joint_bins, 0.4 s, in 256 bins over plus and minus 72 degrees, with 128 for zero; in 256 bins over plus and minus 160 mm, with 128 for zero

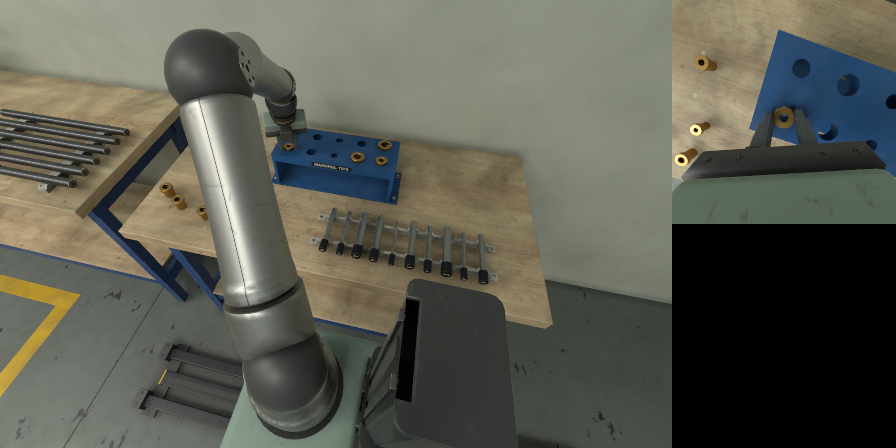R joints 57 41 -20 88 22 39 -20, 260 -599 145, 11 -24 -96, -91 -41 0, 30. Torso joints 485. Base. Camera -50 78 728, 14 -58 -80, -97 -24 0

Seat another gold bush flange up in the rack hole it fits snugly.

128 127 128 128 128 129 128 93 128 128 128 128
